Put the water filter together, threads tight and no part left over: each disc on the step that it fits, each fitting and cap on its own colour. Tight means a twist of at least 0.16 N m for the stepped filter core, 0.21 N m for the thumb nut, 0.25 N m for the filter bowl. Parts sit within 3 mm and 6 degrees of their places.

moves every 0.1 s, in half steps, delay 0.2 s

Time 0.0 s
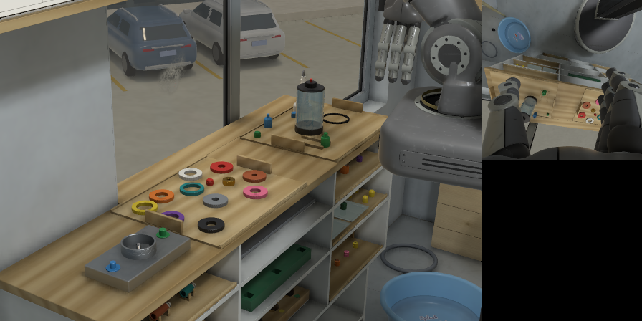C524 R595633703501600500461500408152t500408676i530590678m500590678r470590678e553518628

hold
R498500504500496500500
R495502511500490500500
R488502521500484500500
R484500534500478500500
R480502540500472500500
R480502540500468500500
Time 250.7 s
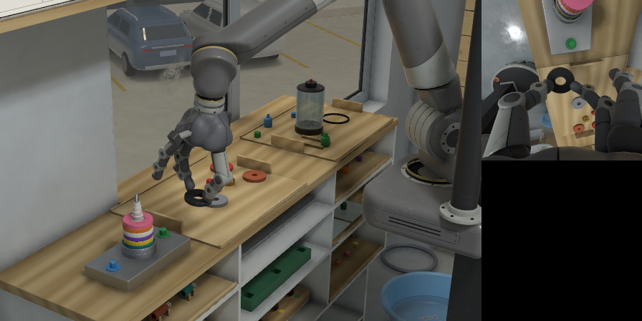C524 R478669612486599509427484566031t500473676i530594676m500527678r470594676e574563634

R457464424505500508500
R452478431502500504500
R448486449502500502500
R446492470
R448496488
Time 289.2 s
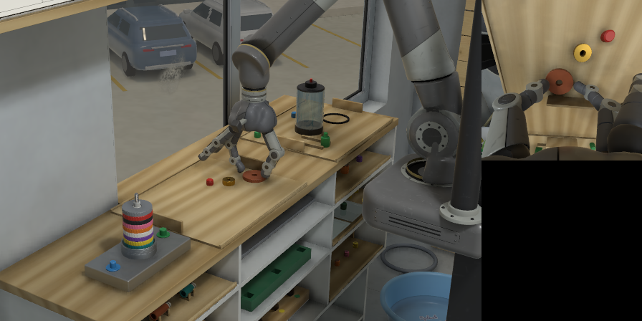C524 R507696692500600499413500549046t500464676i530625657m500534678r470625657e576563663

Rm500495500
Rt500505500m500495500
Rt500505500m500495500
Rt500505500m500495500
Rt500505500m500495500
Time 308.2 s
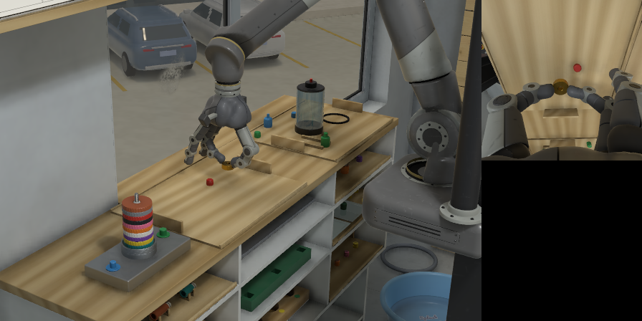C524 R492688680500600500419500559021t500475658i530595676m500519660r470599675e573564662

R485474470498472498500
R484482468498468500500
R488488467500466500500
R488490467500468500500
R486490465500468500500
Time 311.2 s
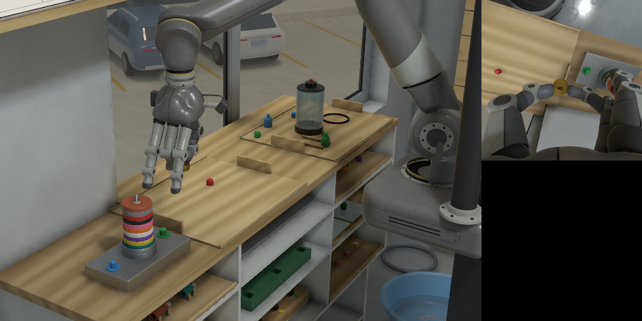C524 R470666623500600500470500405021t500475658i530595676m500519660r470599675e558571657

R485496472500474500500
R485498472500474500500
R483496472500472502500
R485496470500472500500
R485496470500474500500
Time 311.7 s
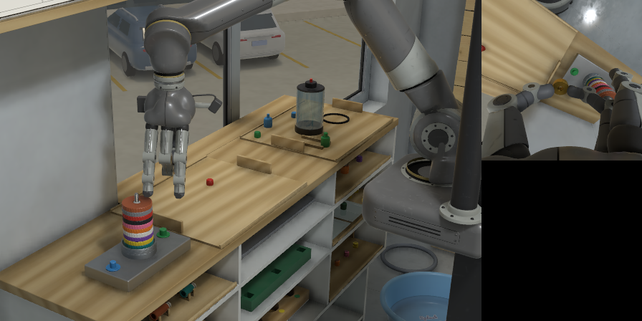C524 R466665616501600500494500400021t500475658i530595676m500519660r470599675e553574655

R483496470500474500500
R483494472500474502500
R485496472498474502500
R483496470500474500500
R480496466500478500500
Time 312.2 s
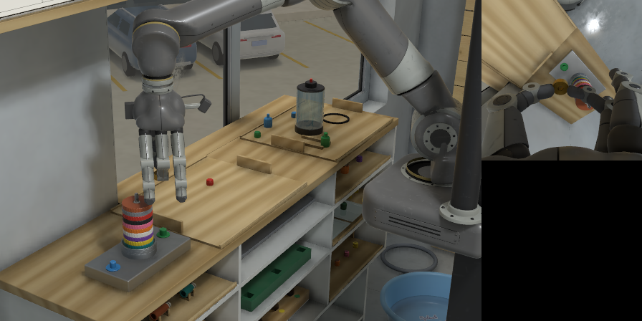C524 R461664607500600500523500403021t500475658i530595676m500519660r470599675e546578652

R480498462500482500500
R482498466500484500500
R480498468500486502500
R483500470500488500500
R487500471500490500500
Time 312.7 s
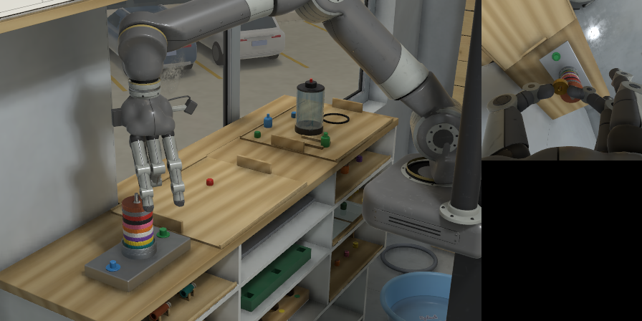C524 R456663598501600500540500408021t500475658i530595676m500519660r470599675e540583648

R487500475500494500500
R490498479500494502500
R492500487
R495500492498498500500
R498500496498498500500
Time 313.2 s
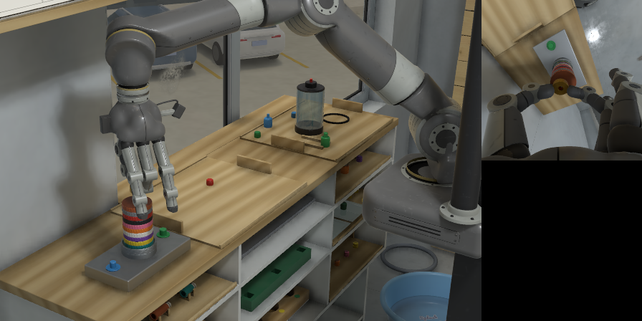C524 R452663591501600501548500412021t500475658i530595676m500519660r470599675e536588642

hold
R502498500
hold
hold
hold
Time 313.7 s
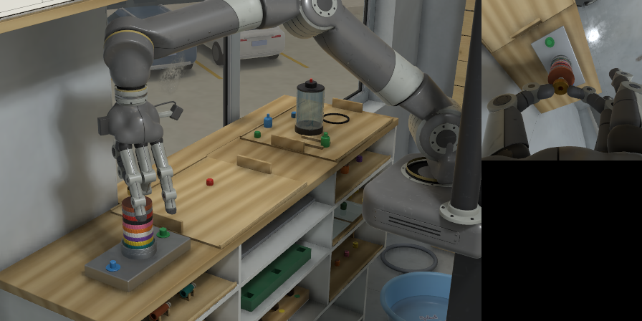C524 R452663589500600500549500413021t500475658i530595676m500519660r470599675e535589642

R500500500
R502502500
R502504500
hold
R500502500
R500502498
R500504498
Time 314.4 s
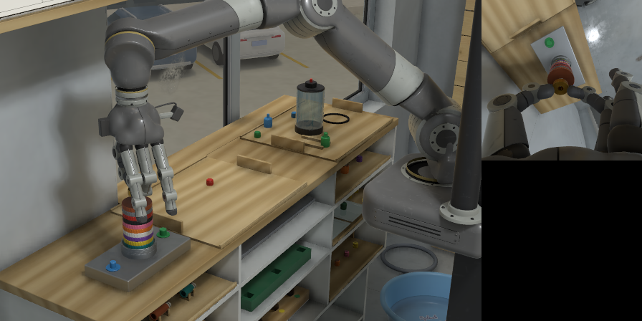C524 R452664589500600500549500413021t500475658i530595676m500519660r470599675e535589642

hold
R500502500
R500502500
R500504500
R502504500
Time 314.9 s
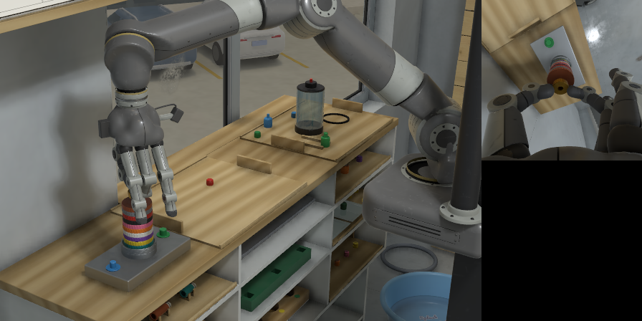C524 R452664589500600500549500413021t500475658i530595676m500519660r470599675e535589642

R502504500
hold
R500504500
hold
R500504500
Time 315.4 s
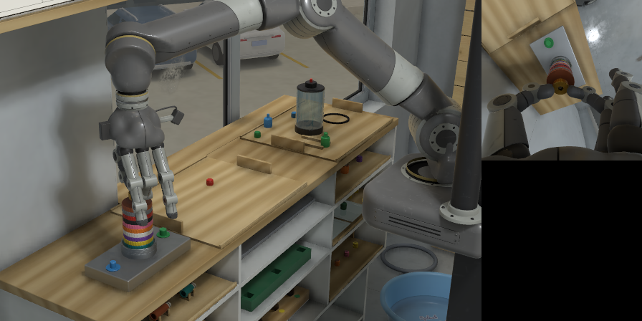C524 R452665589500600500549500413021t500475658i530595676m500519660r470599675e535589642

R500504500
R500504500
R500500500
hold
hold
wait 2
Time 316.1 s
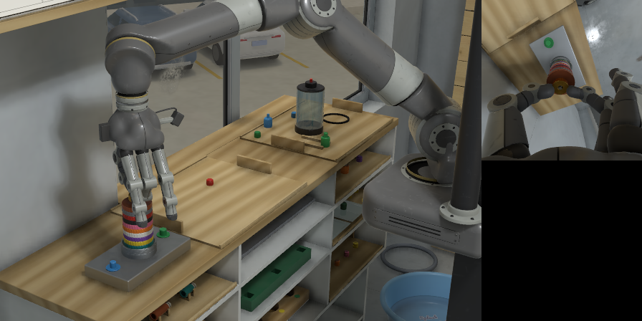C524 R452666589500600500549500413021t500475658i530595676m500519660r470599675e535589642

hold
R500500500500514500500
R500500500500530500500
R500498498502546500500
R500498498500558500500
R498498500500568500500
R498498502500576500500
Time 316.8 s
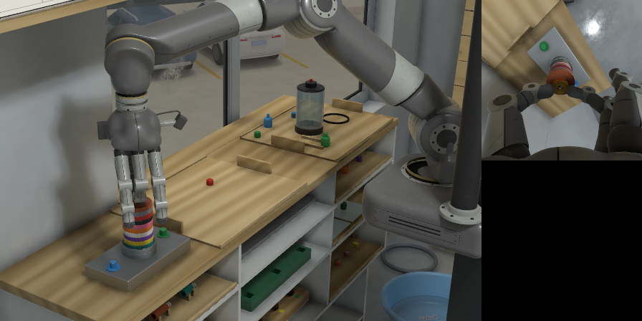C524 R452666589500600500523500403020t500474658i530595676m500518660r470599675e535589641

R498498502500580500500
R498498502500580500500
R498498502500578500500
R500498502500578500500
R500498502500580500500
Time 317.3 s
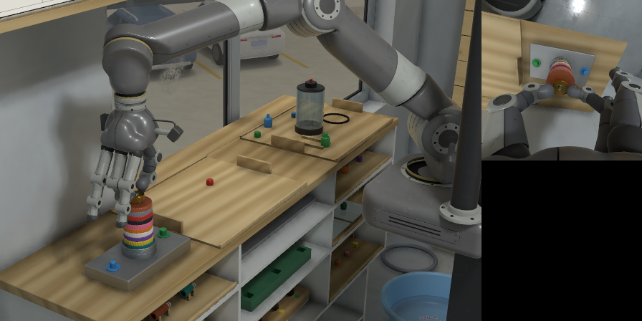C524 R450666589501600500445500417020t500475659i530595676m500518660r470599675e537588637

R500498502500580500500
R502498502500578500500
R502498502500578500500
R502498502500580500500
R504498502500580500500e506494497
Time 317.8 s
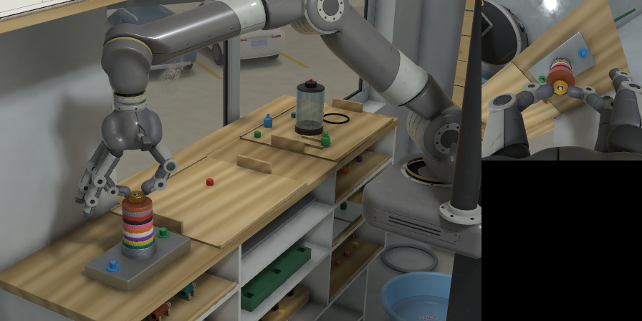C524 R450666590501600499404500472020t500475659i530595676m500519660r470599675e538587634

R504498504500578500500
R504498504500578500500
R504498502500578500500
R504498502500580500500
R506498501500580500500
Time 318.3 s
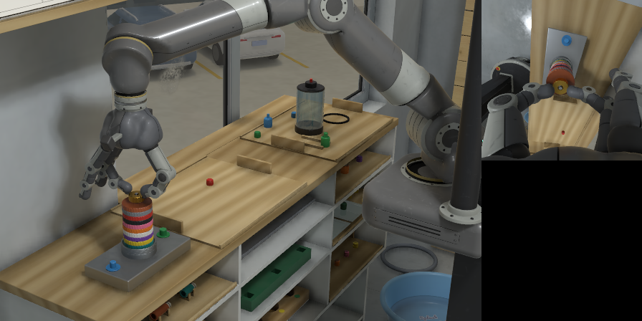C524 R450666591500600499412500547020t500475658i530595676m500519660r470599675e540585632

R506498501500578500500
R506500501500578500500
R506500499500578500500
R506500499500572500500
R506500499500564500500
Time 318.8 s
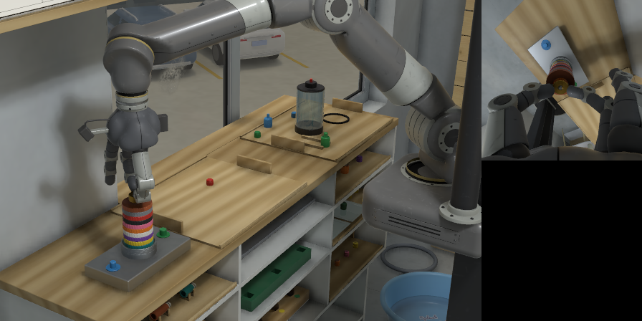C524 R451666591499600500470500595020t500475659i530595676m500519660r470599675e542584629

R506500497500550500500
R506500497500534500500
R506500497500518498500
hold
hold
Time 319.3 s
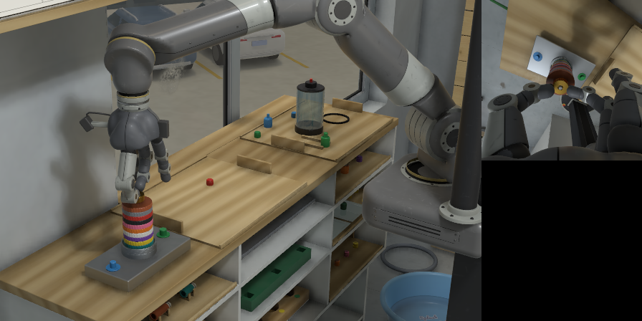C524 R451666592499600500519500598020t500475659i530595676m500519660r470599675e543584626

hold
R502498500500500500500
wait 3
R502498500
hold
R502498500500500500500
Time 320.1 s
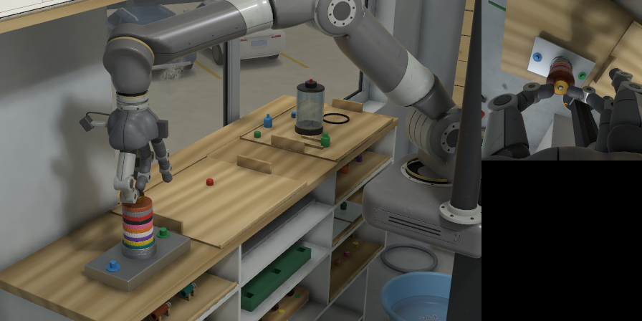C524 R451666592500600500521500598020t500475659i530595676m500519660r470599675e543584625

hold
Rm500490495
R502500500500484500500t500503498m500495498
R504500500500462500500t500499500m500501500
R502500498500438500500t500498500m500502500
R500500498500416500500t500497500m500503500
R498502500500404500500t500496500m500503500
R498502502500402500500t500498500
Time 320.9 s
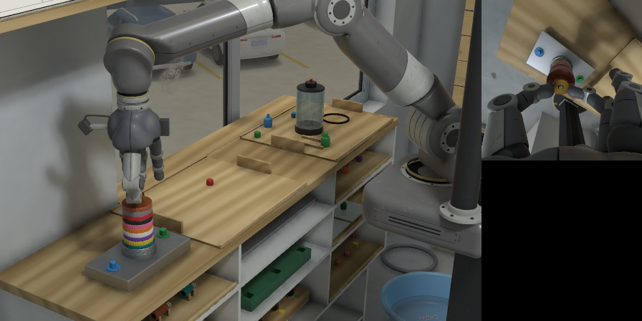C524 R451666591500600500493500600022t500475658i530595676m500520661r470599675e543584626

R498500502500402500500i500508496m500503500r500507496
R498498500500402500500t500501500i500517491r500514491
R498498498500400500500i500517490r500515491
R498500498500402500500i500516490r500515490
R500500498500402498500i500512491r500513490
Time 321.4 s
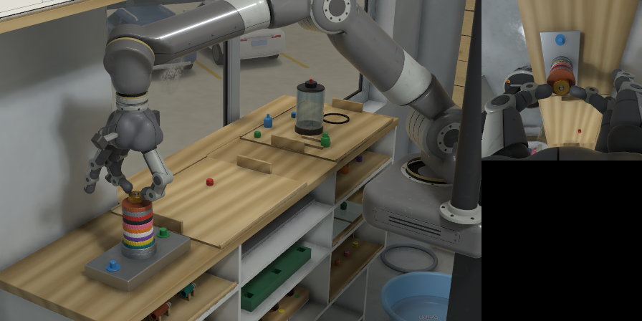C524 R450666591499600500415500553029t500472658i530602673m500524661r470604672e541585631

R502500498500402498500i500511491r500507494
R502502498500402500500i500507494r500505496
R502500500500402500500i500505496r500505496
R500500498500402500500m500500499
R500500498500402500500
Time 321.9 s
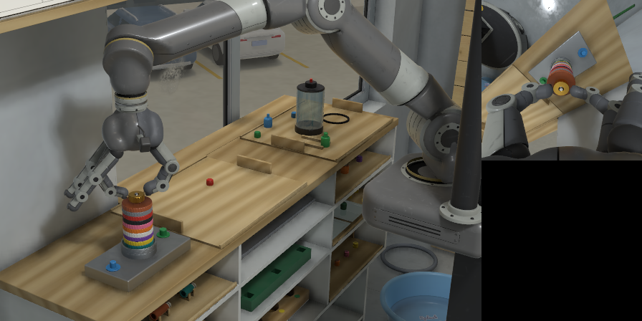C524 R451667589500600500408500460029t500473658i530622659m500525661r470620662e538586635

R502498500500402500500r500502498
R502498502500402500500i500501499e492508519
R502500500500402500500r500503497
R500500500500402500500
R500500500500416500500
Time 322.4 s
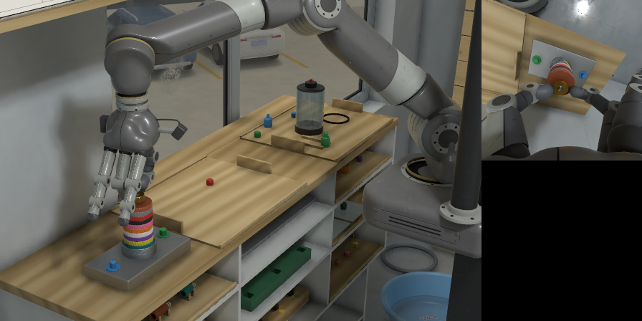C524 R452666589500600500481500402028t500473658i530623658m500525660r470622659e537588639

R500500502500436500500
R500500502500462500500
R502500500500486500500
hold
hold
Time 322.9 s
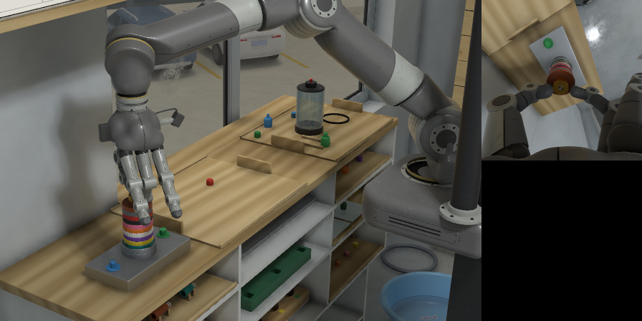C524 R452666589500600500549500413029t500473658i530623658m500525660r470622659e535589642

Rt500501500m500499500r500502498
Rt500509500m500491500
Rt500501499i500501499m500498499
Rt500503498i500499501m500496498r500500499
R502500498t500504497i500495504m500495496r500497503
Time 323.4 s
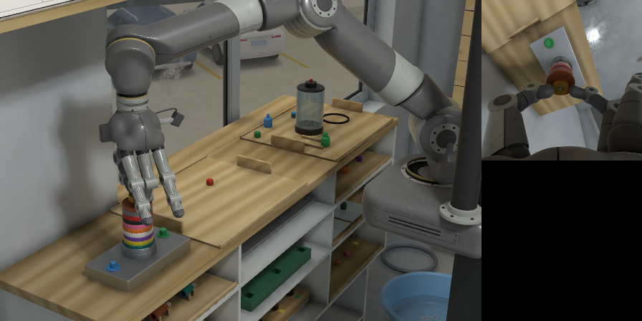C524 R452666590500600500549500413022t500475659i530623658m500520660r470621660e535589642

Rt500505497i500492507m500494497r500493505
Rt500507497i500491507m500493497r500493505
Ri500492506m500492497r500493505
Ri500492506r500492505
Ri500492505r500492505
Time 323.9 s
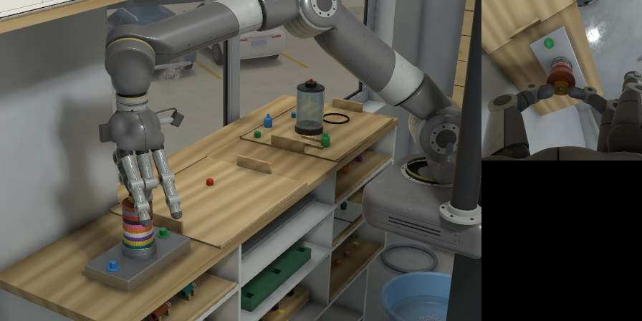C524 R452666589500600500549500413022t500475658i530615666m500520659r470613666e535589642

Ri500495503r500492505
Rr500492504
R500500500500508500500i500496502r500494503
R500500498500522500500
R500498498500538500500i500495503r500495502
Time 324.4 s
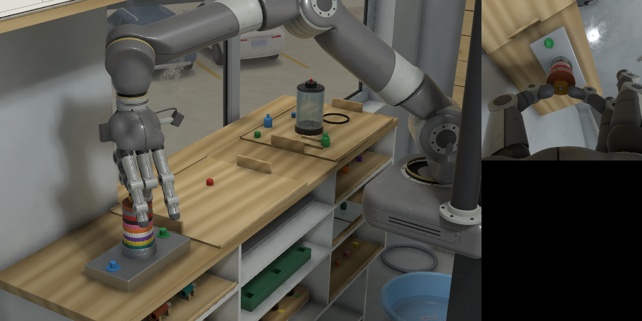C524 R452666589500600500548500413022t500475658i530606671m500520659r470601673e535589642

R500498500500554500500i500495502
R500498500500566500500
R498498500500574500500
R498498500500578500500i500496502r500499501
R498498500500580500500
